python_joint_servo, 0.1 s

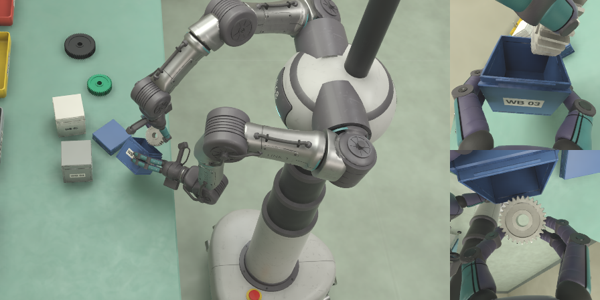R joints 118 -18 24 64 -21 -67 93, 368 -25 124, -13 -19 -97, 58 -81 8, 36, tips 0 -26 96, 8 25 97, -8 19 96. L joints 102 -10 7 106 -23 80 35, 399 21 84, 79 -57 -21, -51 -45 -73, 60, tips 0 36 96, 8 -35 97, -8 -35 97. Torso joints 355. Camera 460 884 1415, -15 -55 -82, -99 10 12
right.servo_j([2.057, -0.314, 0.415, 1.116, -0.366, -1.171, 1.629])
right.gripper.move(0.036)
right.move_thumb(0.000, -0.026, 0.096)
right.move_index(0.008, 0.025, 0.097)
right.move_middle(-0.008, 0.019, 0.096)
left.servo_j([1.784, -0.177, 0.125, 1.851, -0.400, 1.391, 0.617])
left.gripper.move(0.060)
left.move_thumb(0.000, 0.036, 0.096)
left.move_index(0.008, -0.035, 0.097)
left.move_middle(-0.008, -0.035, 0.097)
torso.move(0.355)

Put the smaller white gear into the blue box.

right.servo_j([2.000, -0.335, 0.401, 1.046, -0.369, -1.183, 1.626])
right.gripper.move(0.021)
right.move_thumb(0.000, -0.012, 0.093)
right.move_index(0.008, 0.009, 0.094)
right.move_middle(-0.008, 0.013, 0.095)
left.servo_j([1.784, -0.176, 0.125, 1.851, -0.401, 1.390, 0.619])
left.gripper.move(0.045)
left.move_thumb(0.000, -0.001, 0.086)
left.move_index(0.008, -0.003, 0.090)
left.move_middle(-0.008, -0.003, 0.090)
